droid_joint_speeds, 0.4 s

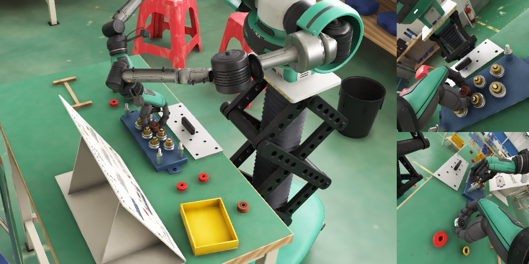R joints 75 69 -88 99 115 -54 -70, 441 -237 15, 0 0 -100, 9 100 0, 25, tips 15 26 124, 24 67 125, 6 65 125, -10 40 66, -22 39 59. L joints 91 -1 -106 51 123 -98 -131, 449 -24 37, 0 0 -100, 100 0 0, 25, tips 15 -25 125, 24 -64 126, 7 -66 126, -10 -40 66, -21 -39 60. Torso joints 245. Base. Camera 997 1161 1053, -40 -67 -62, -88 48 5

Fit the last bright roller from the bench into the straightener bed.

[0.00, 0.00, 0.00, 0.00, 0.00, 0.00, 0.00, 0.91, 0.002, 0.013, -0.003, -0.001, -0.003, 0.000, 0.001, -0.005, -0.003, 0.000, -0.001, -0.003, 0.002, -0.001, -0.005, 0.00, 0.00, 0.00, 0.00, 0.00, 0.00, 0.00, 0.91, 0.001, -0.021, -0.007, -0.002, 0.010, -0.005, 0.000, 0.011, -0.004, 0.000, 0.000, -0.012, 0.003, -0.002, -0.012, 0.000, 0.000, 0.000, 0.000]
